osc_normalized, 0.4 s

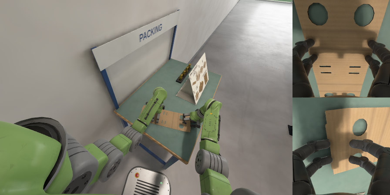R 529 -202 14, 1 27 -96, 3 96 27, 33, tips 18 -27 132, 18 22 131, -18 22 131, -18 -26 132. L 539 40 16, 0 0 -100, 100 -3 0, 106, tips 18 61 147, 18 -61 146, -18 -61 146, -18 63 146. Base. Head 14 50. Camera 104 16 748, 62 16 -77, 24 -97 0

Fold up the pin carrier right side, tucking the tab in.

[0.000, 0.049, -0.074, -0.365, 0.014, -0.001, 0.66, 0.000, 0.022, -0.010, 0.000, 0.000, 0.000, 0.000, 0.000, 0.000, 0.000, 0.024, -0.012, 0.000, 0.000, 0.000, 0.000, 0.000, 0.000, -0.44, 0.000, 0.000, 0.000, 0.000, 0.000, 0.000, 0.000, 0.000, 0.000, 0.000, -0.006, -0.001, 0.000, -0.002, -0.001, 0.000, 0.000]
